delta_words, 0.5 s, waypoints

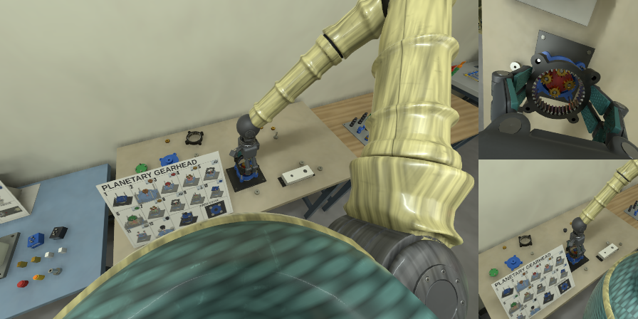R 33 676 481, 0 100 1, -36 -1 93, 92. Base. Head -21 53. Camera 789, 0 80 60, 100 0 0

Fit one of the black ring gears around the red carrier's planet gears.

R down 11 near 1 tipaway 0 close 10
